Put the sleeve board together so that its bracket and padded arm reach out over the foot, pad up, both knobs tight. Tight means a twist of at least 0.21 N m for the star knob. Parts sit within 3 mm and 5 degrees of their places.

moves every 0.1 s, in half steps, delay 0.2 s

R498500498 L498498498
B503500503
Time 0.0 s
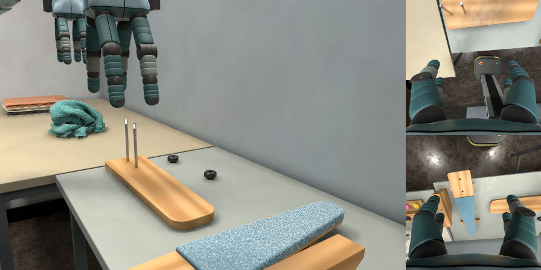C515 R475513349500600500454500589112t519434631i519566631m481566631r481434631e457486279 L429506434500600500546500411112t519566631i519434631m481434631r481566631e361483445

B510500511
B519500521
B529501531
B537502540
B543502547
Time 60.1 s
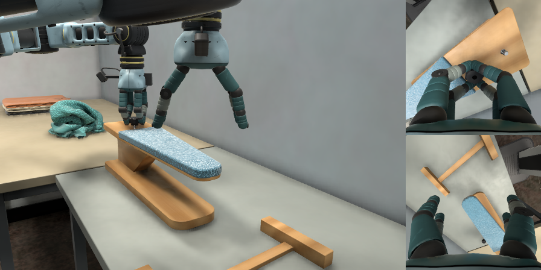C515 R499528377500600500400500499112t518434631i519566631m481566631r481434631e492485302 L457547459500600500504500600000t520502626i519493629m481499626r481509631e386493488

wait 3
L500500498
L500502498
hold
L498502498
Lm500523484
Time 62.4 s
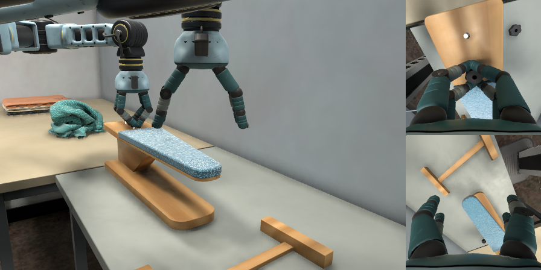C515 R499528377500600500400500499112t518434631i519566631m481566631r481434631e493485302 L456548459500600499596500528000t520500626i519493629m481500626r481509631e385494488

L498500500502608500500e504496500
L500500500502608500500
L500500500502608500500
L500500500502608498500
L500500500500608498500
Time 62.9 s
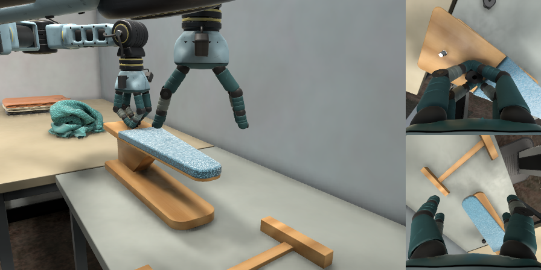C515 R500528377500600500400500499112t518434631i519566631m481566631r481434631e493484302 L456548459499600499588500452000t520500626i519493629m481500626r481509631e385494488

L500500500500608498500
L500500500500608500500
L500498498502606498500
L500500498502606498500
L500500498500608498500e502494500
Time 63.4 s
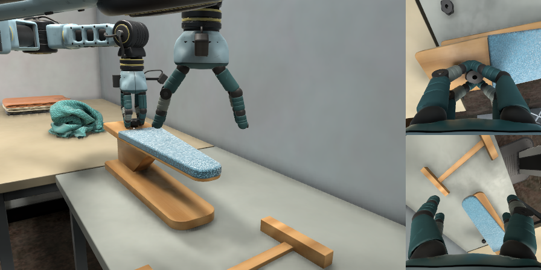C515 R499528377500600500400500499112t518434631i519566631m481566631r481434631e493484302 L456548460499600499527500404000t520500626i519493629m481500626r481509631e386494488

Re500508502 L500500498500608498500
L500500498500608498500e502494500
Re500510502 L500500498500608498500
L500500498498608500500e502492500
Re500508502 L500500498498608500500
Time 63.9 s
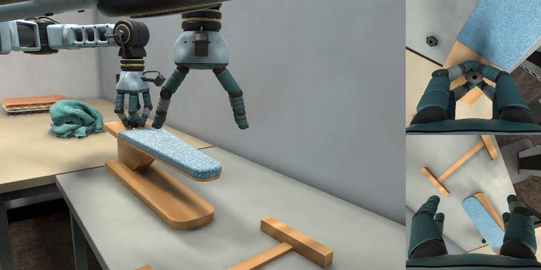C515 R499528377500600500400500499112t518434631i519566631m481566631r481434631e493485301 L457548460500600500452500412000t520500626i519493629m481500626r481509631e386494488

L500500498498608500500t498488492m500523483r500462474e502494500
L498500496498608498500i500532478
L498500498498602498500
L498500498498572500500
hold
